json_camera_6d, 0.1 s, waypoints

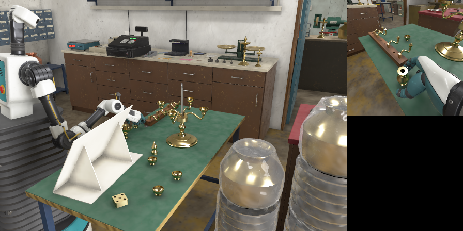R -232 39 1803, -4 55 83, 100 -4 7, 66, tips 15 6 124, 24 88 125, 6 87 125, -10 40 66, -21 39 60. Base. Camera 740, -1 -93 -37
{"arm": {"position": [-0.232, 0.039, 1.803], "rotation": [-0.075, -0.833, 0.549, 0.996, -0.042, 0.073], "gripper": 0.066, "thumb": [0.015, 0.006, 0.124], "index": [0.024, 0.088, 0.125], "middle": [0.006, 0.087, 0.125], "ring": [-0.010, 0.040, 0.066], "little": [-0.021, 0.039, 0.060]}, "base": [0.000, 0.000, 0.000]}

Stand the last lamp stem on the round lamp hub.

{"arm": {"position": [-0.232, 0.039, 1.803], "rotation": [-0.075, -0.837, 0.541, 0.997, -0.044, 0.071], "gripper": 0.060, "thumb": [0.015, 0.012, 0.124], "index": [0.024, 0.083, 0.125], "middle": [0.006, 0.082, 0.125], "ring": [-0.010, 0.040, 0.065], "little": [-0.021, 0.039, 0.060]}, "base": [0.000, 0.000, 0.000]}
